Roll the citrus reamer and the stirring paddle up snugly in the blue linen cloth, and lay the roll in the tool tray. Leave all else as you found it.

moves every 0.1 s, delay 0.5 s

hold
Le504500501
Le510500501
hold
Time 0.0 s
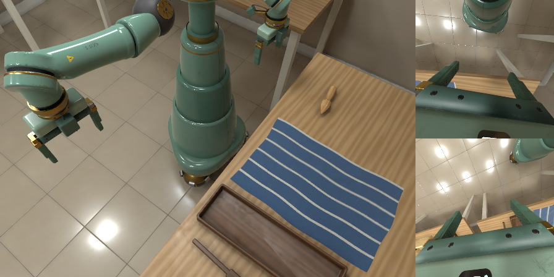C557 R426650345500600500570500571110e471605401 L553688461500600500571500571110e542629532

R500499501
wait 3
B502498501
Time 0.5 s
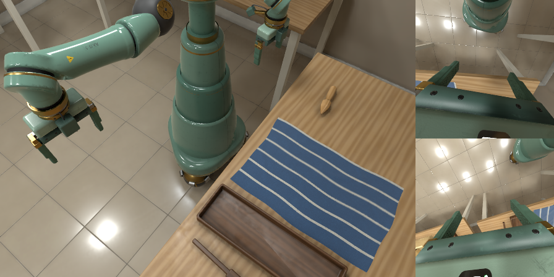C557 R426650345500600500570500571110e471605401 L553688460500600500571500571110e544629532

B505493502
B510487504
B514481506
B519476508
B523471509
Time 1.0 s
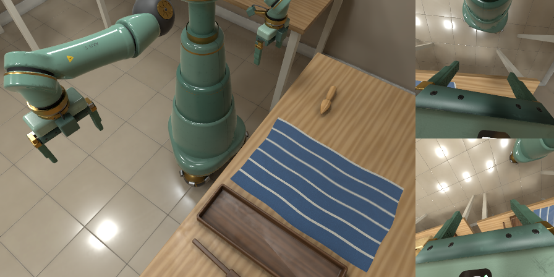C557 R426649345500600500570500571110e471605401 L553688461500600500571500571110e544629532

B526466510
B529462512
B531460513
B533458513
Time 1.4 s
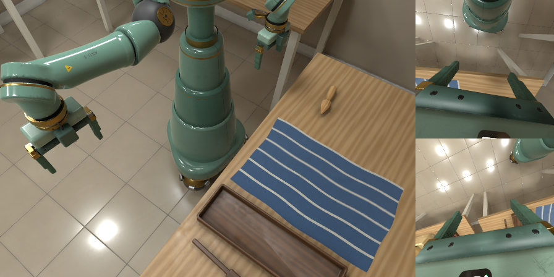C557 R427649337500600500569500572110e471605394 L553688454500600500570500572110e543629527

B534458513
B534457514
B532459514
B530461513
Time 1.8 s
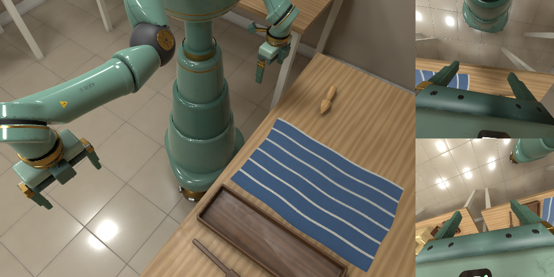C557 R430649316500600500567500574110e472605376 L552688437500600500567500574110e540629511

B529463511
B526467510
B522472509
B518477507
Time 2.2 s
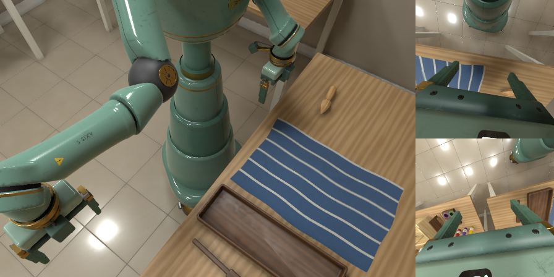C557 R436649291500600500564500577110e475605353 L553688417500600500564500577110e538629490

B513483505
B508489504
B504494502
hold
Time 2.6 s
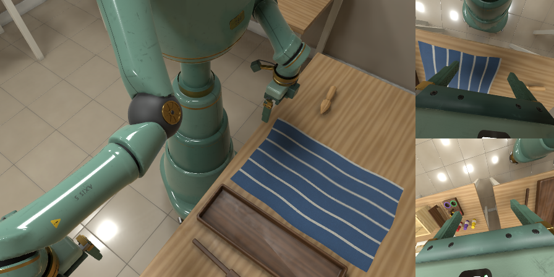C557 R440650270500600500561500579110e478605333 L553688399500600500562500579110e536629472

hold
hold
hold
hold
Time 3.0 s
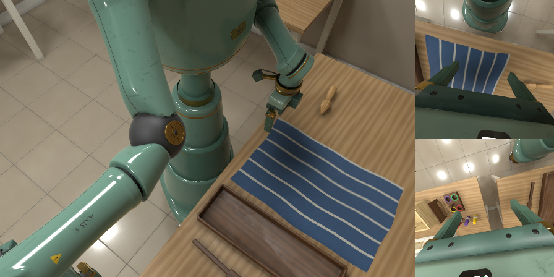C557 R443650261500600500560500580110e480605323 L554688392500600500561500579110e535629463

R501500501 L501500501500501500500
R504499502500500500497 L503500503500502500500
R507499504 L506500505500504500500
R510500505500500500497 L509501507500506500495
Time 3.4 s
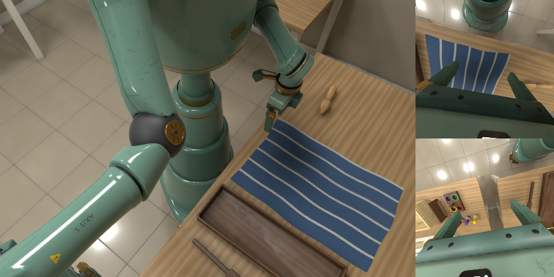C557 R443649261500600500560500580110e480605322 L554688392500600500561500579110e535629462

R514500507500501500500 L512502509500509500500
R518499509500501500495 L515502511500511500496
R522499511 L519503514500514500500
R524500512500501500494 L522503516500516500495
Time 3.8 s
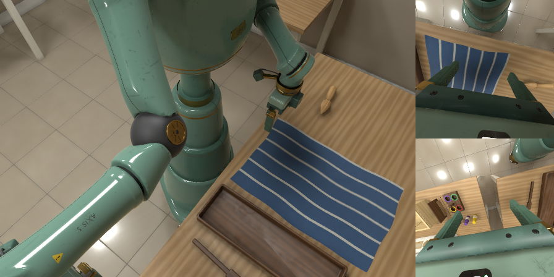C557 R444649261500600500560500580107e480605323 L554688393500600500562500578110e536629463

R526500513 L523503518500517500500
R527500513500501500495 L524503518500517500496
R528500514 L524503518500517500500
R528500514501501500495 L524503518500517500495
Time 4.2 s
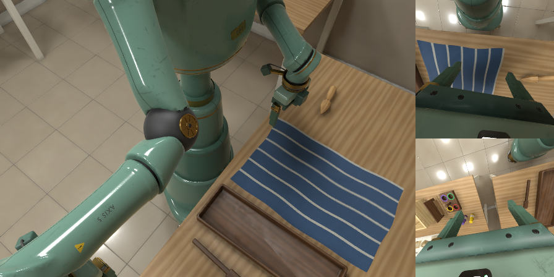C557 R450649265500600500561500579099e485606326 L560689397500600500573500569101e540629466

R527500514 L523504518500517500500
R527500514500501500494 L523504518500518500496
R527500513 L523504518500518500500
R528499513500501500495 L524503518500517500495
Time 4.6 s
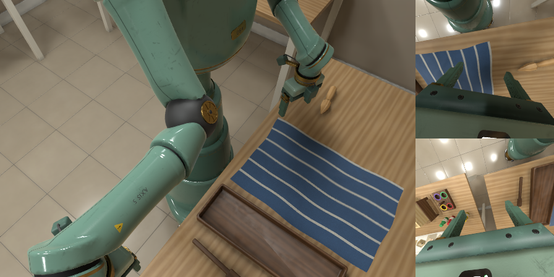C557 R461650270500600499562501578088e493607332 L570691404500600500588500548092e549628473

R528499513 L524504518500517500500
R528500514501501499495 L523504518500517500496
R527500514 L523503518500517500500
R527500514500501500494 L524503519500518500495
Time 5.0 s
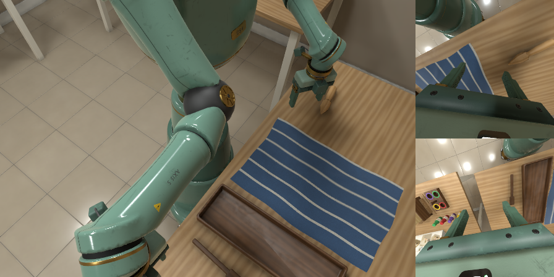C557 R473650276500600500563501578077e501607340 L580692411500600500597500524083e557625479

R527500514 L523503518499518500500
R525500514500501500500e505501518 L522503517499516500500
R516499509e494509511 L514502511500510500500
Re483516503
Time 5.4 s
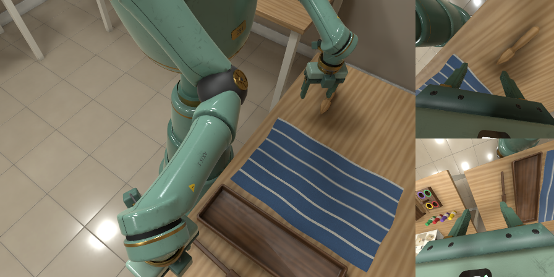C557 R485649281500600500564500577067e507607348 L590694419500600500600500499074e565621484

Re477519498
R501501500500500499495e478517499 L501499501500501499496
R511500505e488511504 L509501507500507499500
R519499510e494507507 L516502512500512500500
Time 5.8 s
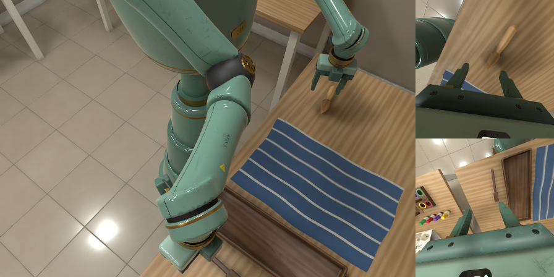C557 R496649287500600500565500576061e511606356 L599696426499600499597500475069e570617488

R514500508e490507504 L513502510
Re484509498 L505500504500503500500
R501501500500501500497e486508497 L501500502500502500497
R507500503 L505500505500506500500
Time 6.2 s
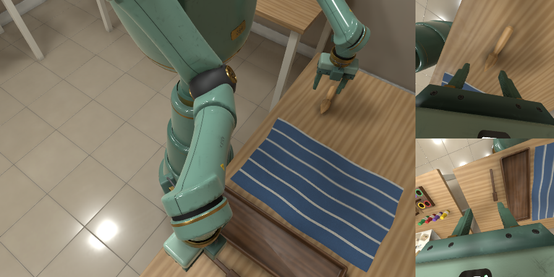C557 R497650287500600500565500576056e503613357 L600696427500600500596500472065e571616489

R514499507 L512502509500509500500
R516499508 L514503510500509500500
R513500506500500500497 L511502509500507500500
R508500503501500499507 L506500505500505500500
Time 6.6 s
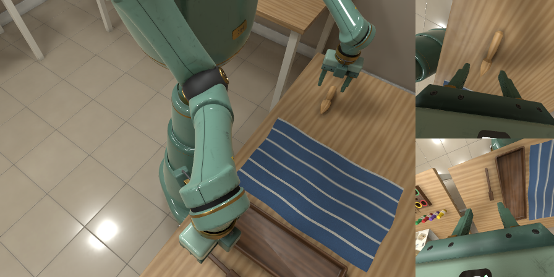C557 R502649290500600499565501576053e499616359 L605696430500600500592500462062e573615490

R503500502e498501500 L502500502500503500503
R501500501500500500500
L500500501500500500495
hold
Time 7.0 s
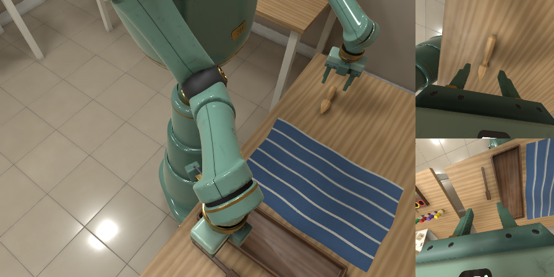C557 R507649292499600499566501575050e498617360 L609697433499600500587500452062e575613491

hold
hold
hold
hold
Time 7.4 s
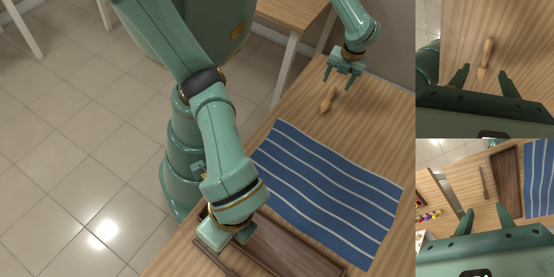C557 R509650293500600500566500575050e498617361 L610697434499600500586500448065e576613491

hold
L500499500
R499501500
R499503500e500503500 Le501501503
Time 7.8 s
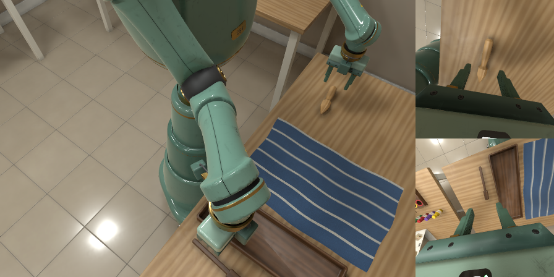C557 R509650293500600500566500575050e498617361 L610698434499600500586500448060e576613491

R499505500e501506500 Le502504504
R500507500e501509500 Le502506505
R500509500e500510500 L500499500e502507506
R500512500e500512500 Le503508506
R500514500e501514500 Le503509507
R500515500e501516500 Le504510507
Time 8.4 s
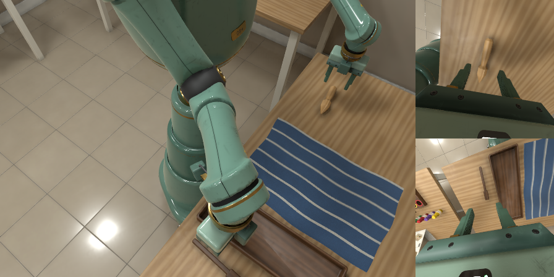C557 R509651293500600500566500575050e498618361 L610697434499600500586500448060e576613491

R500517500e501517500 Le504512508
R500518500e501519500 L500499500e504512508
R500519500e501520500 Le505513508
R499520500e501521500 Le505513507
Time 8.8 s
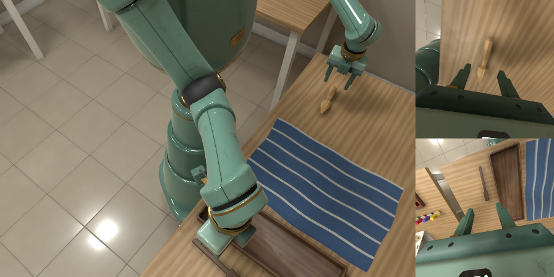C557 R509655293500600500566500575050e498622361 L610697434499600500586500448060e577616493

R499522500e500522500 L500500500500500500500e505513507
R500523500e499522500 Le506513507
R500523500e499523500 L500499500e506513506
R500523500e499523500 Le506513505
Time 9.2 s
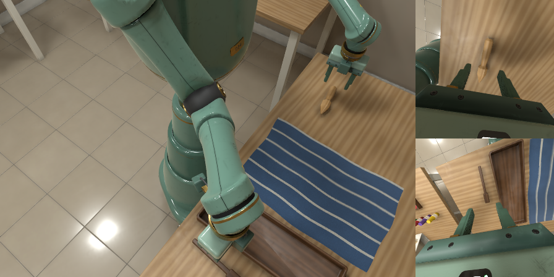C557 R509663293500600500566500575050e498630361 L610697434500600500586500448060e579620496

R499522500e499523500 Le507512505
R499522500e500523500 Le507512505
R500522500e501522500 Le507513504
R500522501e501522500 L500500500e507513504
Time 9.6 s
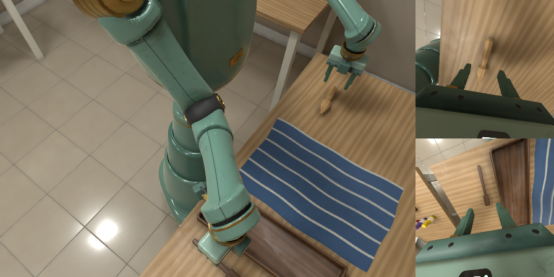C557 R509672293500600500566500575050e498639361 L610697434500600499586500448060e581626499

R500520501e499523499 Le507512504
R500519500e497524498 Le507512503
R500518500e500522498 Le508511503
R499517500e505520499 Le508511503
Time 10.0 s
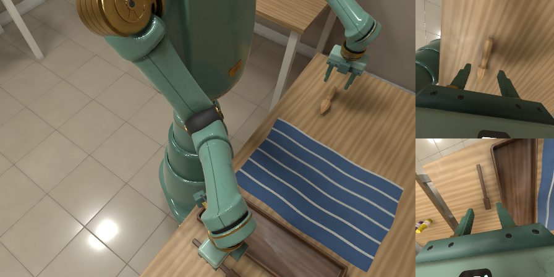C557 R509682293500600500566500575050e498648360 L610697434500600499586500448060e584631502

R500514500e505517500 L500501500e507510502
R500512500e503514500 Le505508501
R500511500e501511500 Le504506501
R499510500e501510500 Le503505501
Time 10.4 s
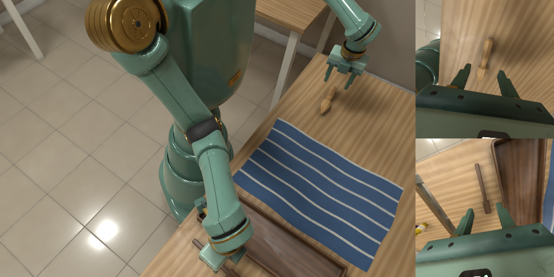C557 R509691293500600500566500575050e498658360 L610697434500600499586500448060e587637503

R499507500
R500504500e501505500 Le502502501
R500502500
L499501501
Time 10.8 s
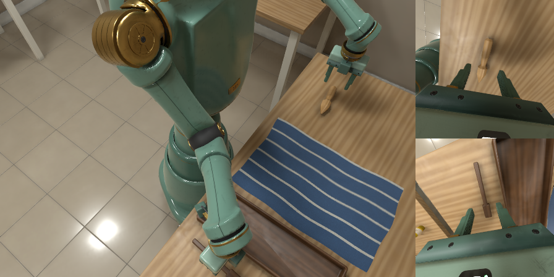C557 R509697293500600500566500575050e499666360 L610697434500600499586500448060e590641504

hold
hold
R499500501500500500503 L500501500500500500503
R500502500 L500503501
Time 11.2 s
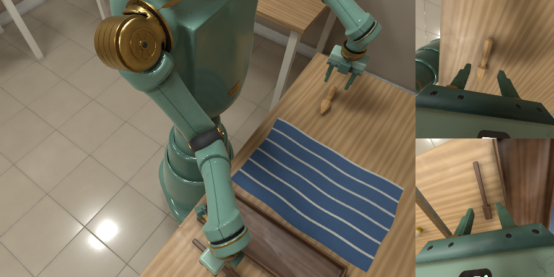C557 R509699293500600500566500575050e499669360 L610697434500600499586500448060e591642504

R500505499500500500495 L501506502500500500495
R500510498 L501511503
R500515498500500500495 L502516504
R500517498 L502519504500500500495
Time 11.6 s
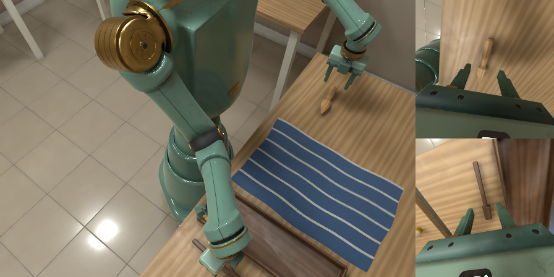C557 R509699293500600500566500575050e499669360 L610697434500600500586500448060e591642505

R499517498500501499496 L501520503
R500517499 L501520502500500500497
R500518499500500500497 L500521501500499500494
R500520500500500500500 L500521501
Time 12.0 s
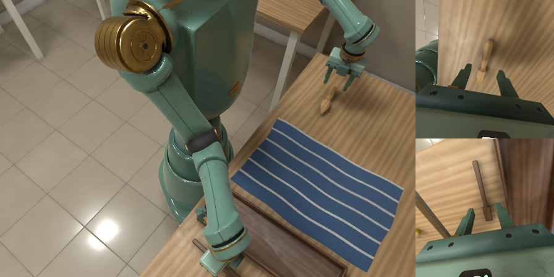C557 R509703292500600500566500575042e497670360 L611701435499600500586500448058e590643505

R500519500 L500519501
R500514500 L500514501
R500509500 L499509500
L499505500
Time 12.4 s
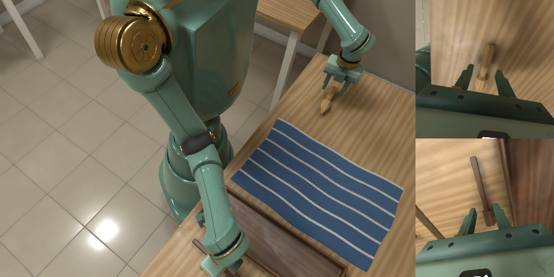C557 R509710291500600500567500575035e494672360 L612710436499600500586501449047e588646505

R499501500500500500503
hold
R500500500500500500495 L500499500500500500495
hold
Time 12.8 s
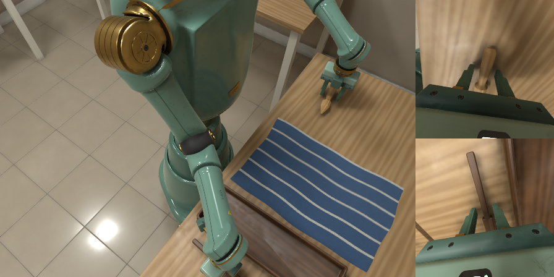C557 R509717291500600500567500575035e493672361 L612717437499600500586501449047e586650503

R500500500499500500495 L500500500500500500495
R500499500500500500495
R500499501500500500495 L500500500500500500495
R500500500500500500495
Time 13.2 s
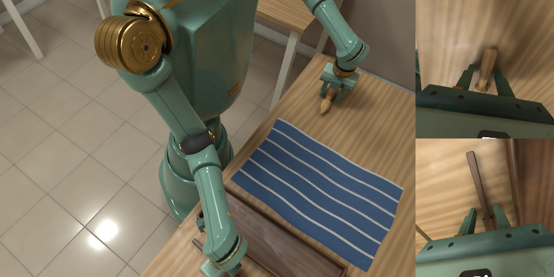C557 R509718291500600500567500574038e493672361 L611718437499600500586501449047e585650503

R499500500500500500495 L500499500500500500495
R499499500500500500495
R500500500500500500495 L499499501500500499495
R500500500500500500495
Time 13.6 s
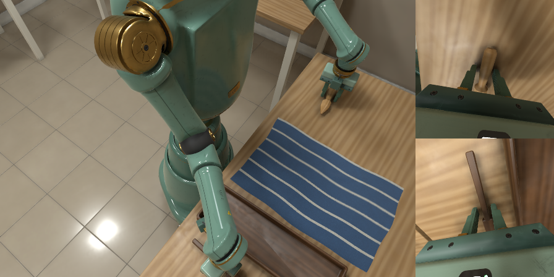C557 R509718291500600500567500574026e493672361 L611718437499600500586501449032e585650503

R500500500500500500495 L500500500500500500495
R500499500500500500496
L500500500500500500495
R500500500500500500496
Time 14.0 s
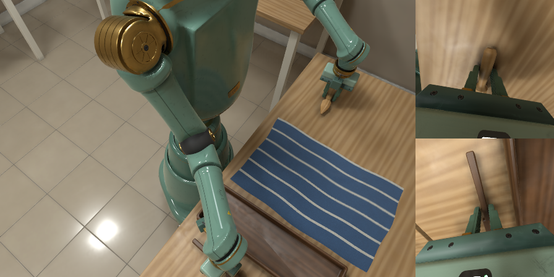C557 R509718291500600500567500574016e493672361 L612718436499600500586501449023e585650503

hold
hold
Re495503499
Re485506496
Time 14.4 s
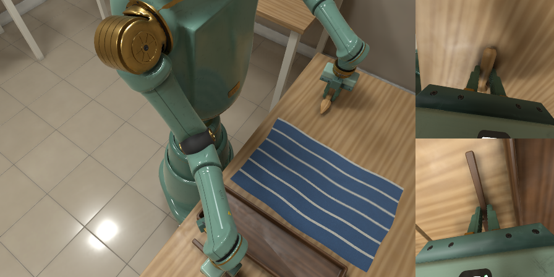C557 R509718291500600500567500574012e493672361 L612718437500600500586500449022e585650503

R499499500e476508492
Re472508490
Re473506489
R500496500 L499499500
R500491501 L500498500
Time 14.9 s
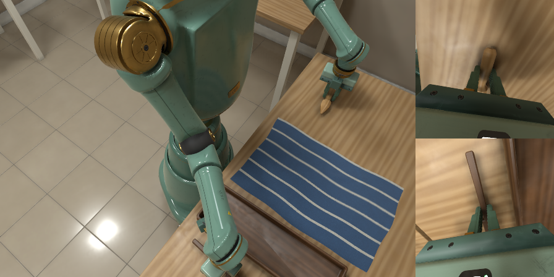C557 R509718291500600500567500574012e493673361 L612718437500600500586500449022e585650503

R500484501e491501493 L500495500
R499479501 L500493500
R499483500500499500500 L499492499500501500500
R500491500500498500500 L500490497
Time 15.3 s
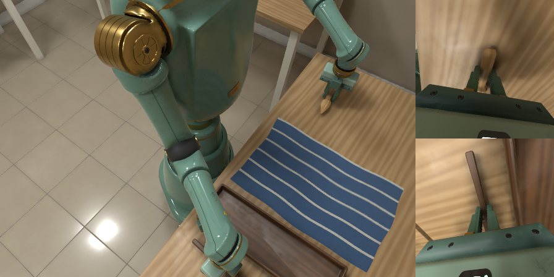C557 R509718291499600500567501574012e482676357 L612718437500600500586500449022e585650503

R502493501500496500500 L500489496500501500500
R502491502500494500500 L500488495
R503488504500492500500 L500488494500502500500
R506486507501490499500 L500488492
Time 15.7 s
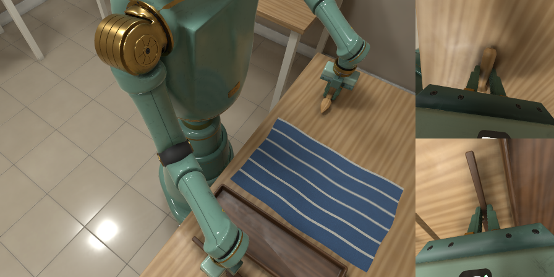C557 R509712292500600500567500575012e478676354 L611716437500600500586500449022e586649504

R509484510501488499500e475496478 L499489490
R512484513500487499500e465491468 L500489488500501500500
R512486517500487500500e469488468 L499490487500502500500
R513487520501487500500 L499492487
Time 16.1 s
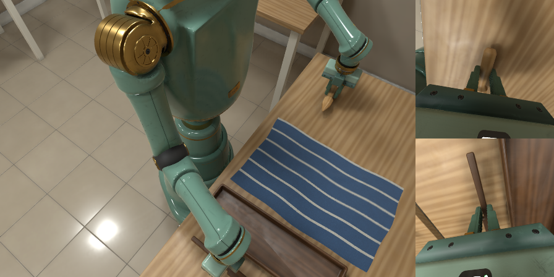C557 R510708292500600499562501578012e476676351 L611712435500600500585500448022e587648503

R516487523501487499500 L499493487500501500500
R519488524501487499500 L499493486500502500500e502505487
R520489525501487500500 L499494486
R520491527501487500500 L498495485500501500500
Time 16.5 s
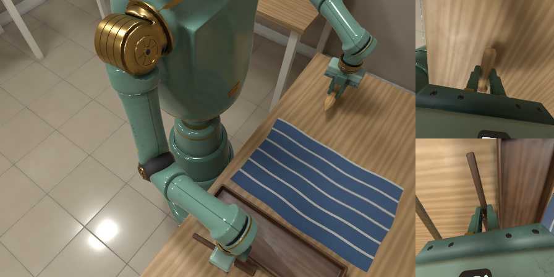C557 R514702296500600499549501587012e465674343 L611707431500600500584500446022e589648500

R522492528501487500500 L498496485500501500500
R523493529501486499500 L497496485499501500500
R524494530500486499500 L497497486500502500500
R524496531500487499500 L497497486500502500500
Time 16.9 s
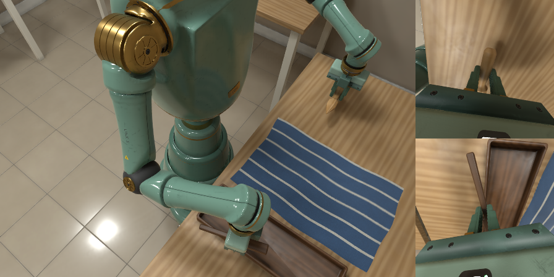C557 R520696305500600499531501595012e460670334 L611704425500600500583500444022e591649495

R524497531500487500500 L496498487
R524498531501487500500 L496498488500501500500
R525500531501487499500 L496498489
R525502531501487499500 L495499490499501500500
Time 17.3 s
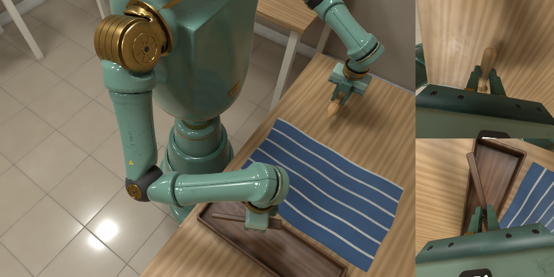C557 R529693316500600500512500599012e464667329 L610702419500600500582500443022e592650489

R524503531500487500500e524501511 L496499493499501500500
R523504530500487500500 L496499494500502500500
R522506530500487499500 L497499495
R522508529500487499500 L497499497
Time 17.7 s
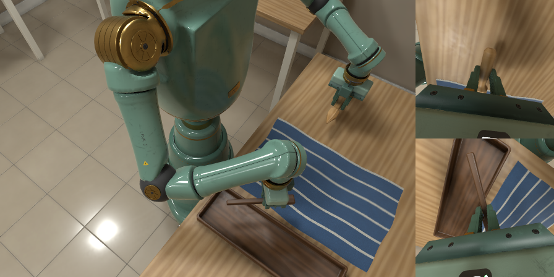C557 R539692329500600500493500600012e473666329 L609702413500600500581500441022e593651484

R521509528500487499500e518503520 L498499499
R520510526500487499500
R518512524500486499500 L500500499
R517514522500487499500
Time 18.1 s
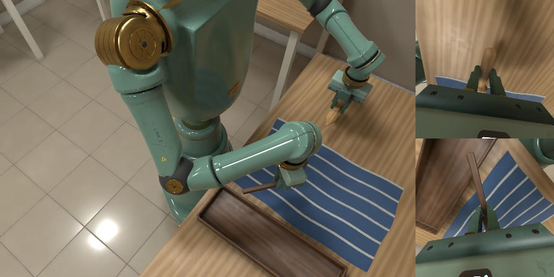C557 R550694342500600500474500596012e484666334 L607701410500600500580500439022e593652481

R515515520500487500500
R513516519500487500500
R511518516500487499500
R509519514500487499500
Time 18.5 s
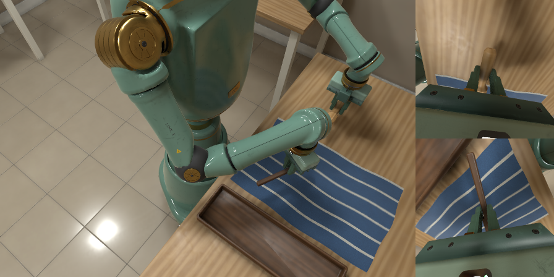C557 R559698354500600500456500590012e492667342 L606701409500600500579500439022e593652480

R507520510500488499500
R505519507500489499500
R503516504500491499500
R501513502500493500500e499503511
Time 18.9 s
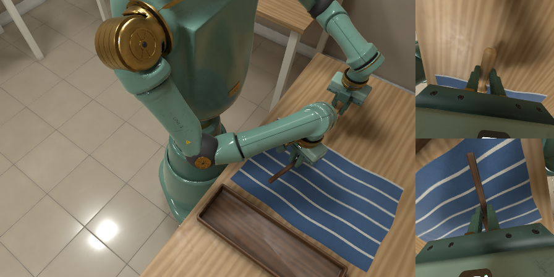C557 R566704362500600500439500579012e497668352 L607701409500600500579500439022e593652480

R500509501500495500500
R500505500
R499504501500499500500
hold
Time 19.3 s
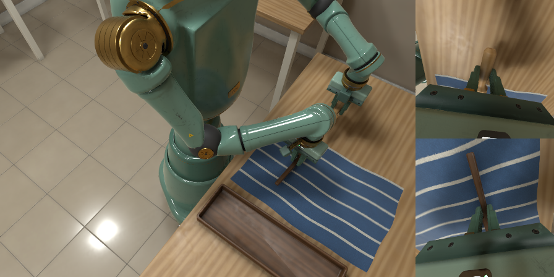C557 R569713367500600500426500567012e498670360 L607701409500600500579500439022e593652480

hold
hold
hold
hold
